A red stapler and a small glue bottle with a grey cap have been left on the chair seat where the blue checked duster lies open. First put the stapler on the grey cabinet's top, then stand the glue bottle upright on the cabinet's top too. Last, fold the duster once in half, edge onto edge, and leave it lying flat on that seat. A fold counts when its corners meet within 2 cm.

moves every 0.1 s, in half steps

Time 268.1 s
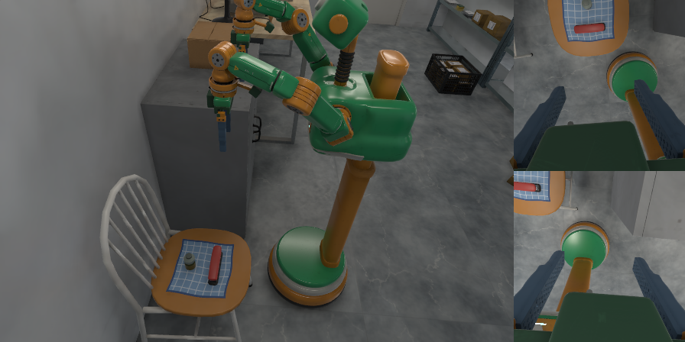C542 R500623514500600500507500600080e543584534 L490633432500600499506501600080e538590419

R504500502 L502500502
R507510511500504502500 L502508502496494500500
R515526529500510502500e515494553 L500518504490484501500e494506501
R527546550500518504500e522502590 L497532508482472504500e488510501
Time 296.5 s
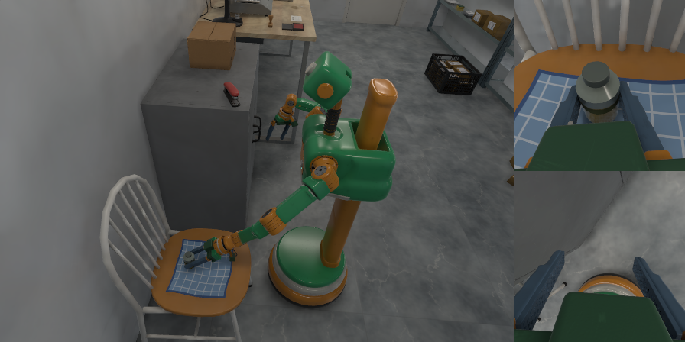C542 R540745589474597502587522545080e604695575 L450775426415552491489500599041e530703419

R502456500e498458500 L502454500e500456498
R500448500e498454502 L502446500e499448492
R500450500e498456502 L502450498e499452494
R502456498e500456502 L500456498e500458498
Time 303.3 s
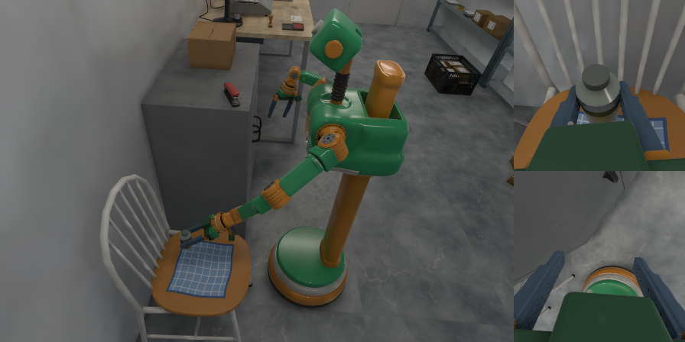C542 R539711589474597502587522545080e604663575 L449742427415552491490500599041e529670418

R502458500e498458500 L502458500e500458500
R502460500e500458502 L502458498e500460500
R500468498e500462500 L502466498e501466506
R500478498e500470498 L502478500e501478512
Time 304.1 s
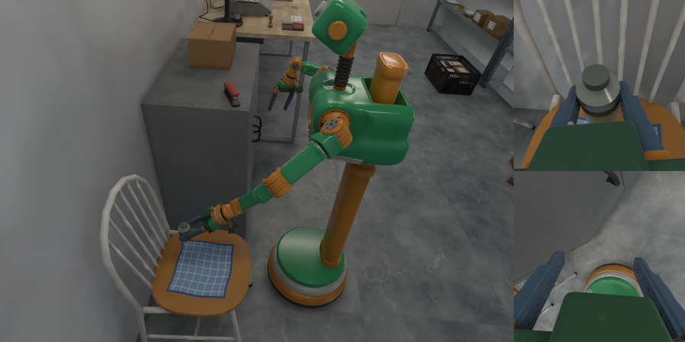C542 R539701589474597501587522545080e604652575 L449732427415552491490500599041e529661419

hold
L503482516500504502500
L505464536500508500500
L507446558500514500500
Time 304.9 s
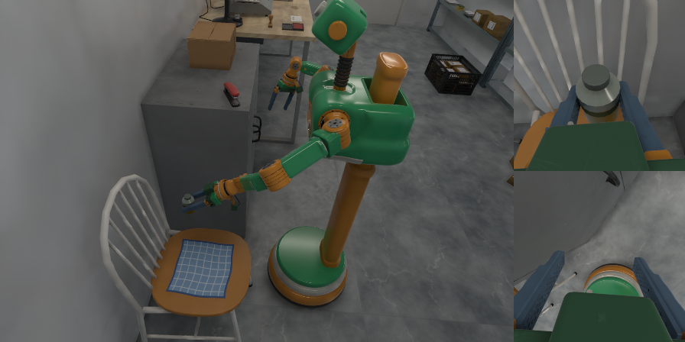C542 R539701589474597502587522545080e604652575 L452713447414552505506500600041e526647414

L509426581502520500500e486458503
L509424581502520500500e485456509
L509424581500520502500e483454516
L510424583500520502500
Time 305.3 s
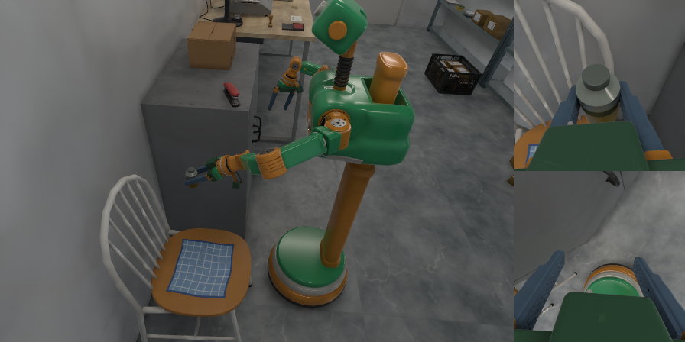C542 R539701589474597502587522545080e604652575 L454697465416552517520500598041e523637415

L510424583502520502500
L512424583502520500500
L511424581500520500500e489448531
L511424579500520502500e491444537
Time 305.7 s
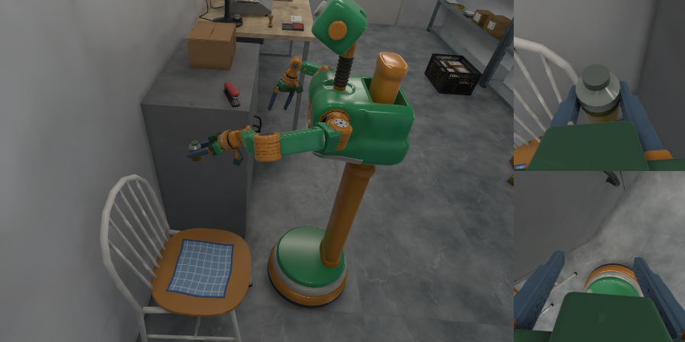C542 R539701590474597502587522545080e604652575 L456683481419552527532500595041e520627421

L511424581502520502500
L511428581502520500500
L511432581502520500500
L514442585502520502500
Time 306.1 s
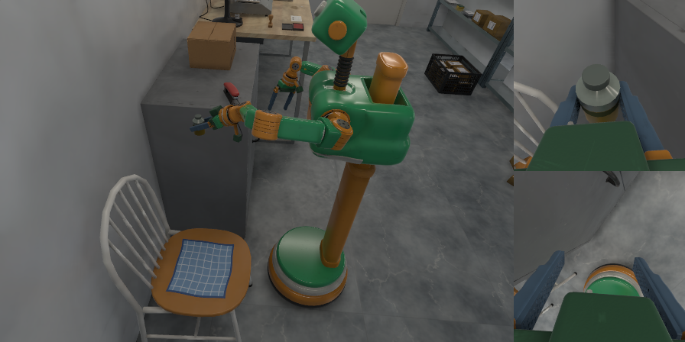C542 R539701590474597502587522545080e604652575 L459665501424552540547500588041e519617430

L516450589502520502500e501472554
L517460595502524502500e503478558
L519472597500530502500e503488558
L521482600500532502500e502500562
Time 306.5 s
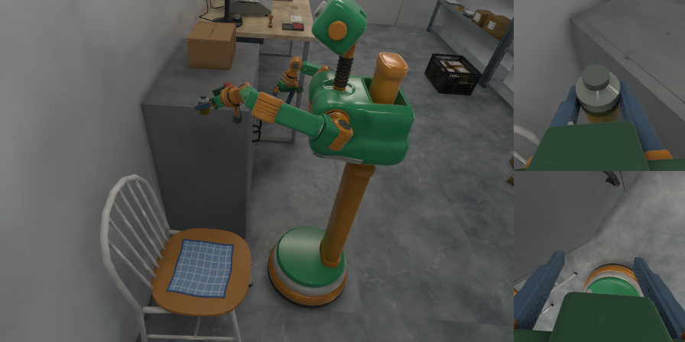C542 R539701590474597502587522545080e604652575 L462657522433552553562500579041e520612443

L522492604502532502500e503510572
L522500606502532500500
L522504604502530500500
L518514587502524502500
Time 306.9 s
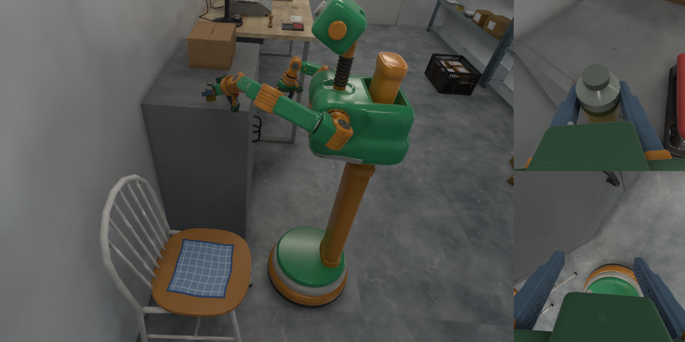C542 R539701590474597502587522545080e604652575 L467657545447552567578500563041e521616459

L514530561502518502500
L507540530502510502500
L503540506
L501530494
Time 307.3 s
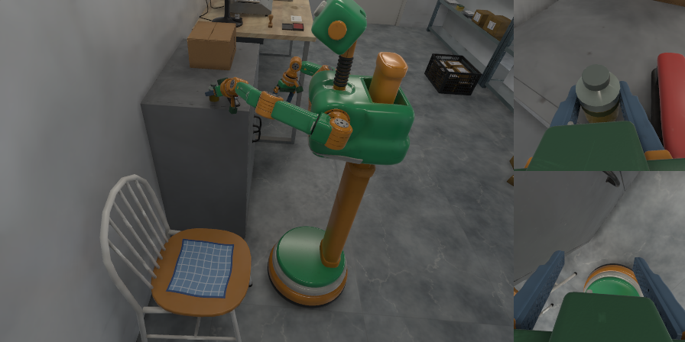C542 R539701590474597502587522545080e604652575 L469664554452551572583500556041e522625466

L503518494
L504510496
L504504498498500500500
hold
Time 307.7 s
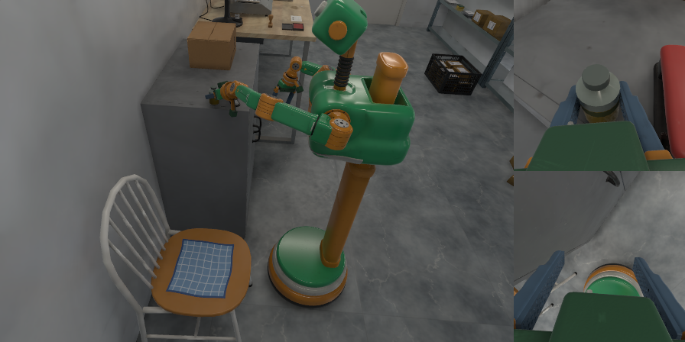C542 R540701589474597502587522545080e604652575 L469666554452551572583500556041e522626466

hold
L502504496500500500525
hold
hold
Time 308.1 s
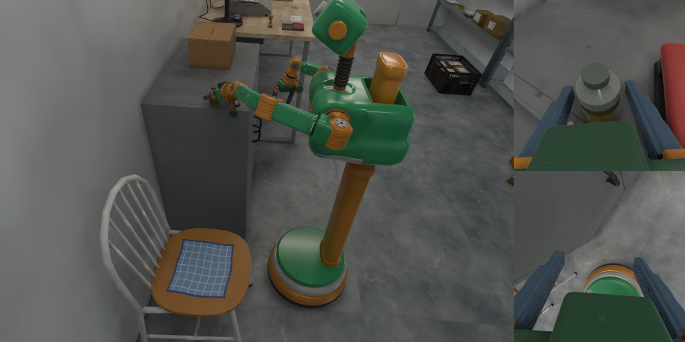C542 R539701590474597501587522545080e604652575 L469667554452551572583500556066e522627466

hold
L506494495
L509482489
L514468481
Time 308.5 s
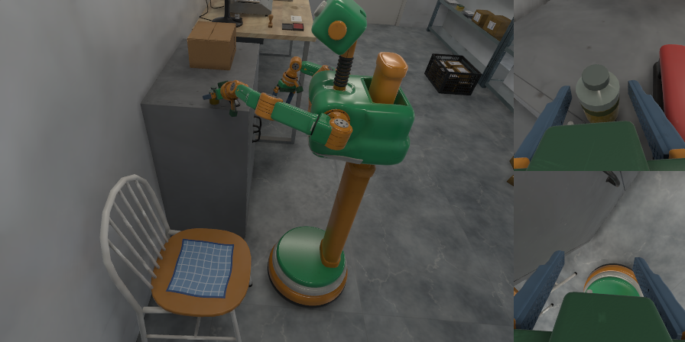C542 R539701590474597501587522545080e604652575 L469665554452551572583500556066e522625465

L521450470e499440468
L528438457500498498500e502430456
L534442433497494492500e504430435
L538456408495490488500e509436421
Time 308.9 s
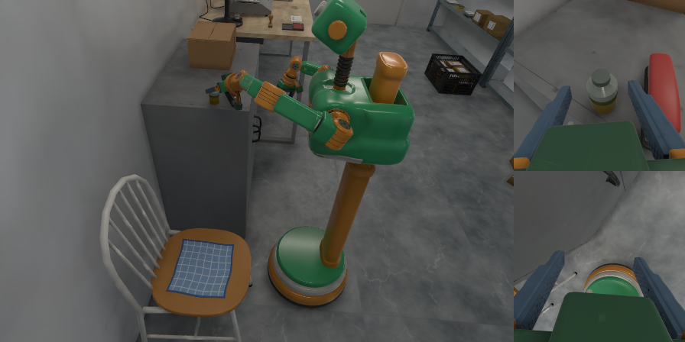C542 R539701590474597501587522545080e604652575 L473655547452552571582500557066e522611455

L536482390495486486500e512450411
L532506385495486486500e514468410
L528520383493486487500e516480412
L526530383493486485500e520490416
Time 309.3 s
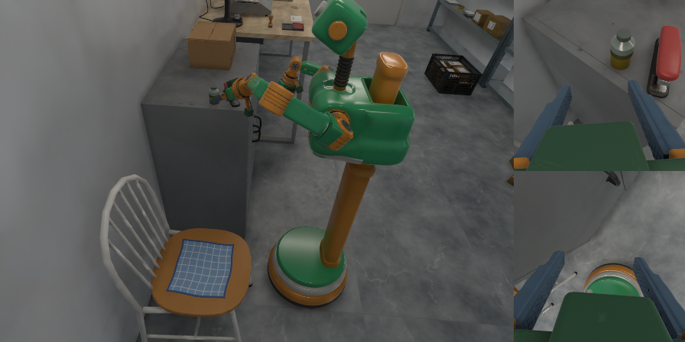C542 R539701589474597501587522545080e604652575 L480652520449559563575495566066e525602434

L524540383493484485500
L520550388491484487500
L516558390491484487500
L512564392491484487500
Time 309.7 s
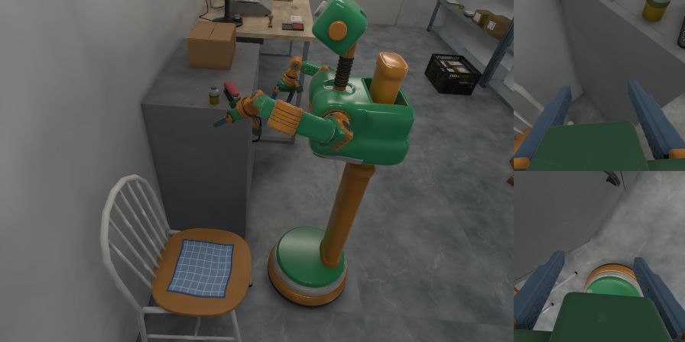C542 R539701589474597501587523545080e604652575 L484662496448567554567492574066e530605416

L511570395491484487500
L509574397491482487500e522554438
L507574399493482487500e528570437
L507574397491482489500e537566444
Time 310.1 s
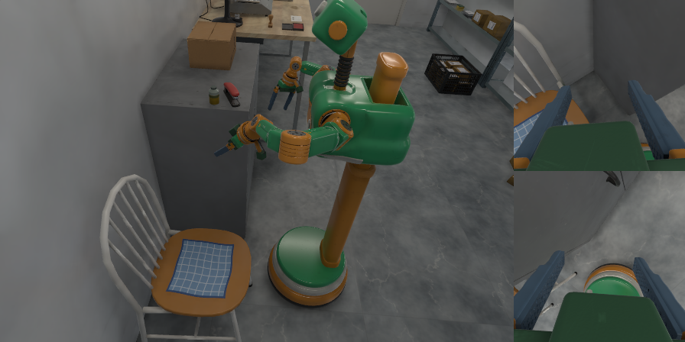C542 R539701589474597501587523545080e604652575 L485676474448573545556490582066e536617402

L507576397491482489500e544560452
L507574397491482489500e547552460
L509574395491482489500e549542467
L509572397491480491500e544534474
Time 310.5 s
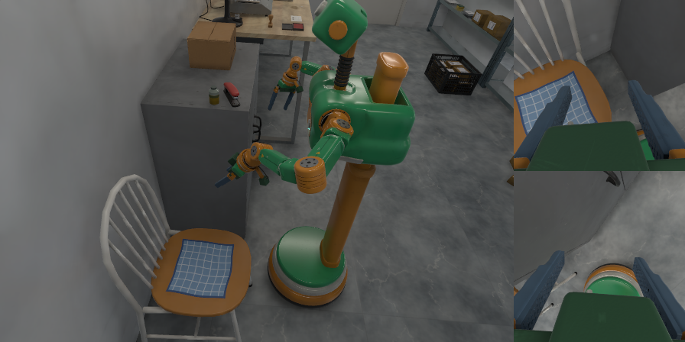C542 R539701589474597501587522545080e604652575 L486692452449579535545490589066e546629392

L507572397491480491500e539528484
L507572395491480491500
L509574395491480491500
L509572395489482493500
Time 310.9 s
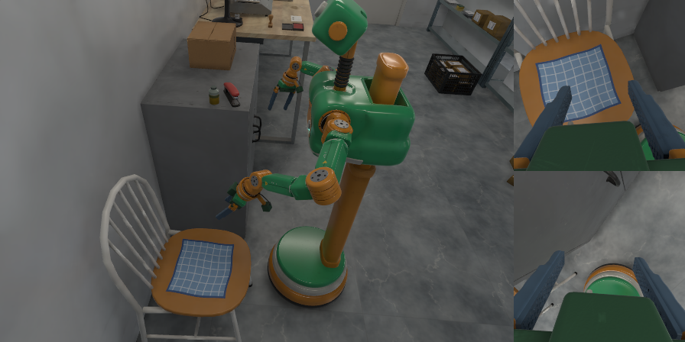C542 R539701589474597501587522545080e604652575 L486708430450583524531492595066e554634389

L509572395489482493500
L509570395491480493500
L509570395491480493500e493520507
L507566397489480495500e487524507
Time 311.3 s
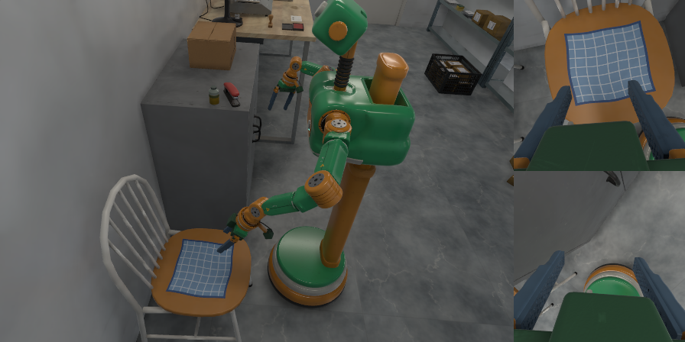C542 R539701589474597501587522545080e604652575 L487723408452587513518496598066e553637390

L506554413491484495500e483520510
L504538435494488497500e489518507
L503520464e492510505
L503506484
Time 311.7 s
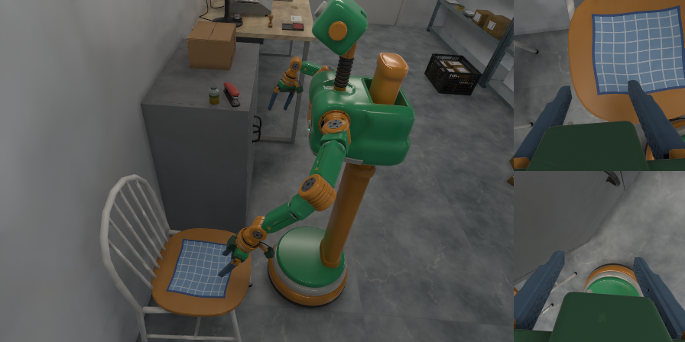C542 R539701589474597502587522545080e604652575 L488732396453588506510499600066e551641391

hold
hold
hold
R502508500e500508500 L500506500498500500500e500508500
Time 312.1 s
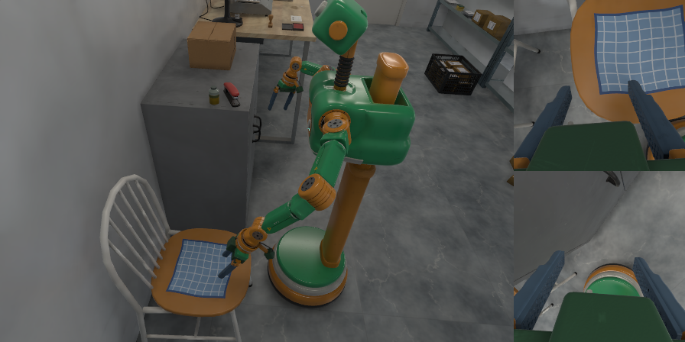C542 R539701589474597502587522545080e604652575 L488732395453588505509499600066e551640391

R502520500e500520500 L500518500e500520500
R502530500e500534500 L502532500e500532500
R502540500e500540500 L502542500e498540500
R500552500e500544500 L500550500e496548502
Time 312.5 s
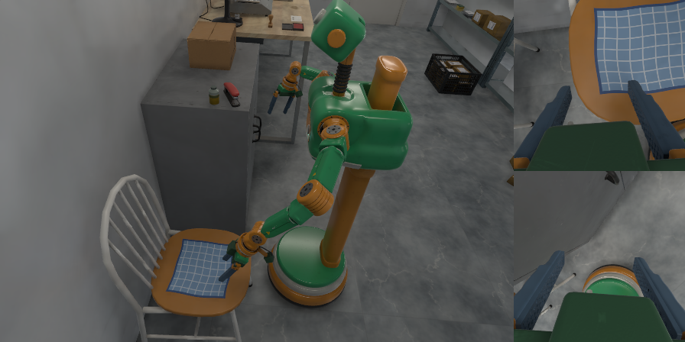C542 R540708589474597502587522545080e604659575 L488739395453588504509500600066e550647391

R500554500e500544500 L500552500e494550503
R502548500e500544500 L502550500e496548502
R502542500e500544500 L502542500e500544500
R502542500e500544500 L502540500e502542500
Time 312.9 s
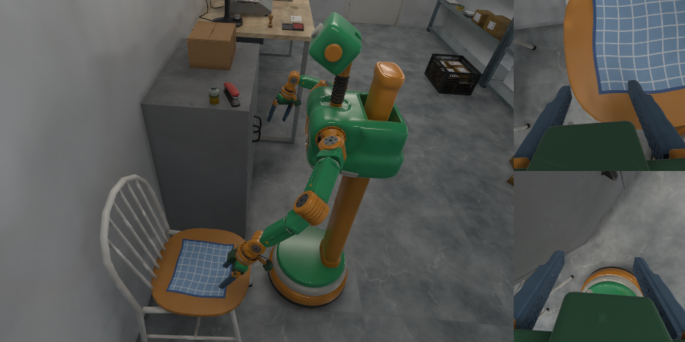C542 R539719589474597502587522545080e604668575 L488750395453588504509500600066e550657392

R502540500e500542500 L500540500e502542500
R502540500e500540500 L500540500e500542500
R502542500e500540500 L502542500e498540500
R500542500e500542500 L502542500e500542500
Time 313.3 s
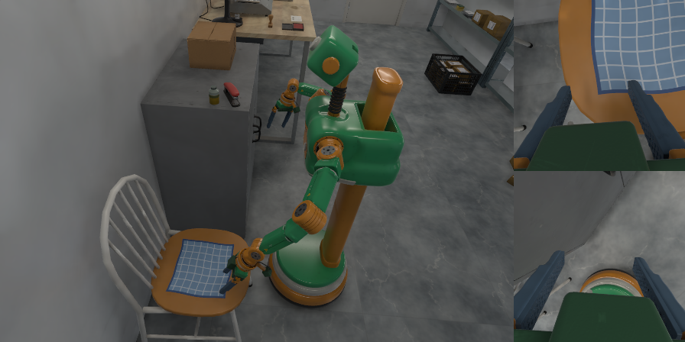C542 R540728589474597502587522545080e604677575 L488759395453588504509500600066e550666392

R500540500e500542500 L500538500e502540500
R502540500e500540500 L500538500e500540500
R502538500e500540500 L502538500e500538500
R502530500e498538502 L502530500e506534497
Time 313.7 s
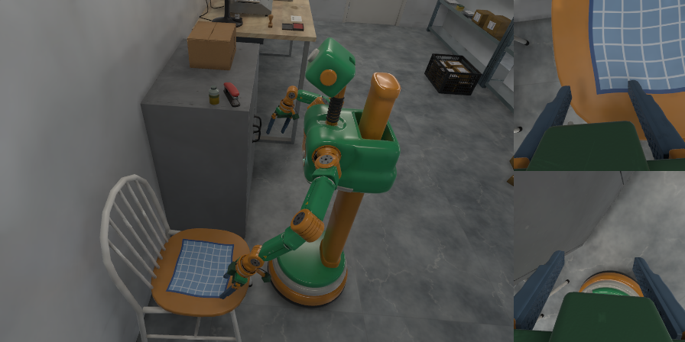C542 R539737589474597502587522545080e604686575 L488768395453588504509500600066e550675392

R502518500e498530502 L500518500e508524495
hold
hold
L502500500
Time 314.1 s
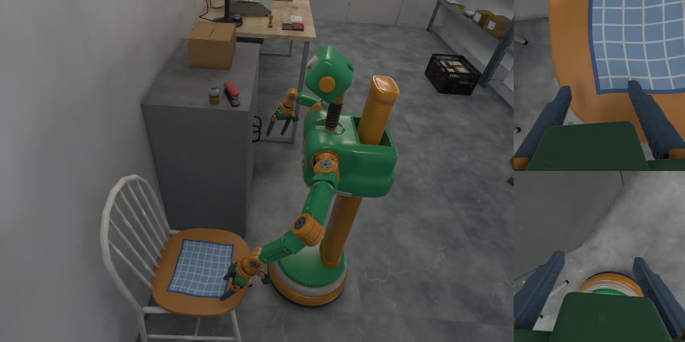C542 R540739589474597502587522545080e604690575 L488770395453588504509500600066e551678391

hold
hold
L496510498500500500460
R500500500 L488522497500500500460
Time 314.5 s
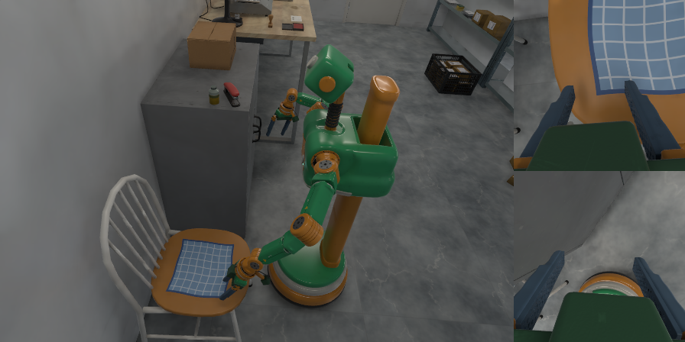C542 R540739589474597502587522545080e604690575 L487771395453588505509500600047e550679391

L482532498500500500466
L480538498
L486536497
L494530497
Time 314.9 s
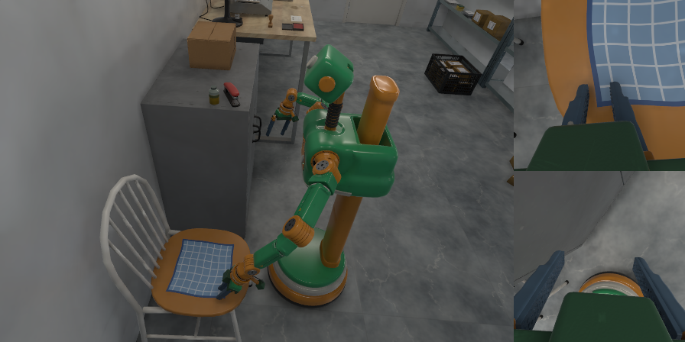C542 R539739589474597502587522545080e604690575 L484779395453588505509499600024e545686395

L498520496
L502514498
L502508500
hold
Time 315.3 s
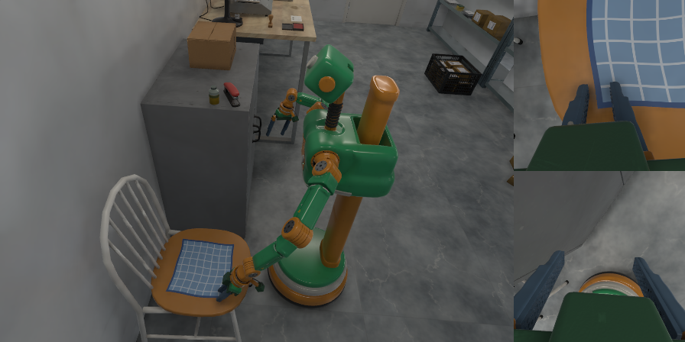C542 R539739589474597502587522545080e604690575 L484782395453588505509500600024e545690397

hold
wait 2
L500498500
L498498500
hold
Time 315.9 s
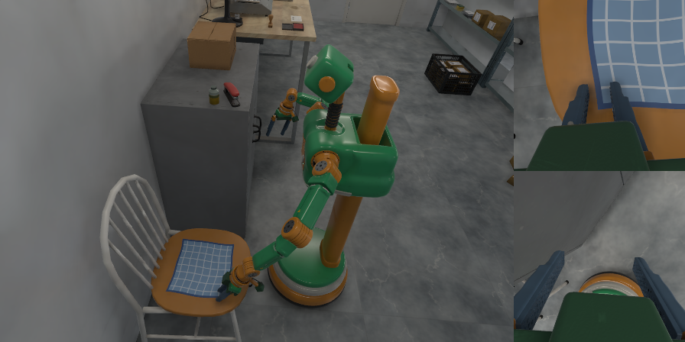C542 R539739589474597502587522545080e604690575 L483782395453588505509500600024e545690397

hold
hold
L502502500
L502504500
hold
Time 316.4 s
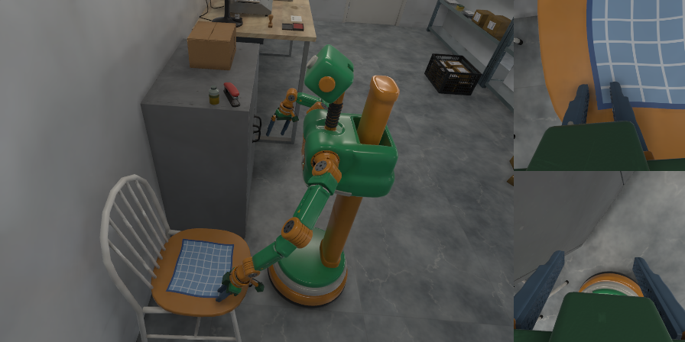C542 R539739589474597502587522545080e604690575 L484782395453588505509500600024e545690397

hold
hold
L500500502500500500496
L500500504
L501500506500500500496
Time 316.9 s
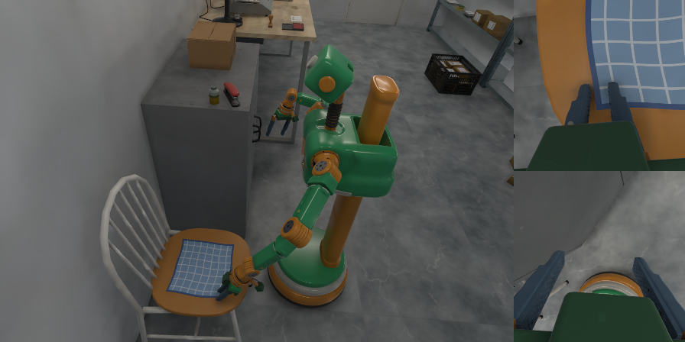C542 R539739589474597502587522545080e604690575 L483782395453588504509500600016e545690398

L503500508
L503500510500500500496
L503500508
L501500506500500500497
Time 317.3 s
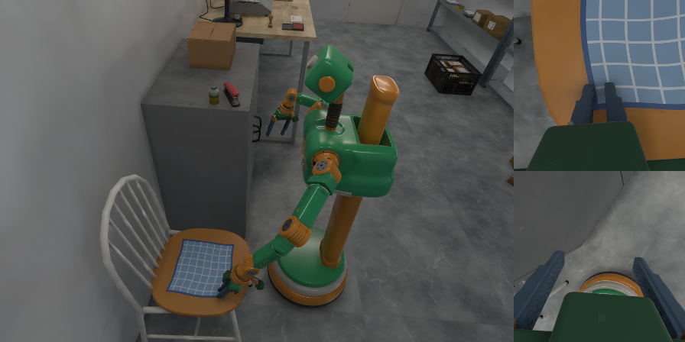C542 R539739589474597502587522545080e604690575 L484782397453588504509500600008e544689398

L501500506
L500498504500500500497
hold
L502500500
hold
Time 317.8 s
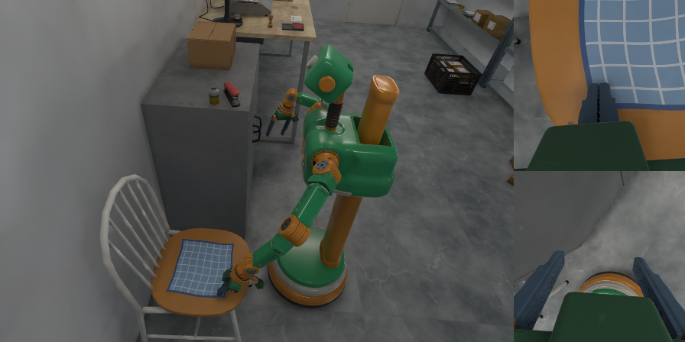C542 R539739589474597502587522545080e604690575 L484782397453588504509500600001e543688398

hold
L502496498500500500523
L501494494
L499494488
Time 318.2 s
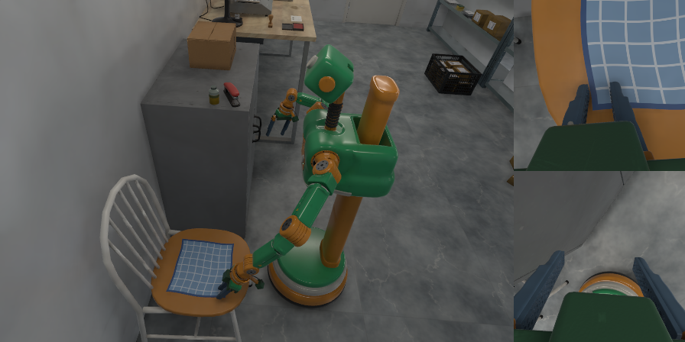C542 R539739589474597502587522545080e604690575 L484782396453588504509500600024e543688397

L499496484
L501500488
L501504494
L500508498
